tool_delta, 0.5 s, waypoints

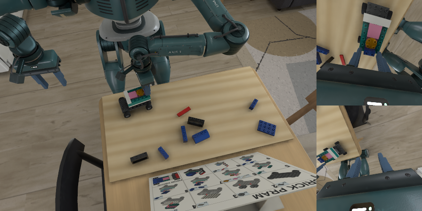R -368 510 393, 0 100 0, -99 0 -16, 50. L -79 641 460, 0 100 0, -36 0 93, 43. Base. Camera 752, -4 86 50, 100 4 0

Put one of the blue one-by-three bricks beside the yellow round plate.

R500500500 L507427464499500490526 B500500500
